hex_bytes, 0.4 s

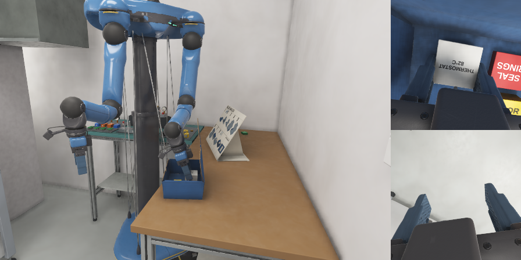R -417 365 819, 0 100 5, 52 4 -85, 80. L -14 472 1002, 35 94 1, 0 1 -100, 55. Base. Camera 507, 1 25 97, 100 -3 0

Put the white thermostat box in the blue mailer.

8008008008008008002577FD8037FF800800800469800800800
